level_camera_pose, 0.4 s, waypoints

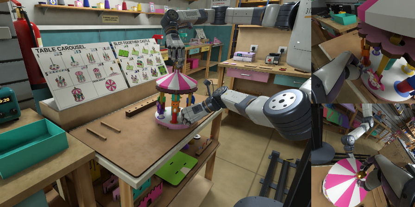R 104 172 877, -1 100 -1, 23 0 -97, 36, tips 15 21 124, 24 72 125, 6 72 125, -10 41 66, -21 39 60. L 137 422 790, -22 81 54, 93 1 36, 0, tips 9 -52 121, 19 -44 123, 6 -46 63, -10 -43 56, -22 -42 51. Base. Camera 471, 0 39 92, 100 0 0
R526543469499600499523500403036t500500500i500500500m500500500r500500500l500500500 L534605448478581554593501536000t500500500i500500500m500500500r500500500l500500500 B500500500

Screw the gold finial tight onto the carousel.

R526543469499600500593500462036t500499500r500500499 L534607447479582554593500536000t507493498i501508496m500501501r500501501 B500501500
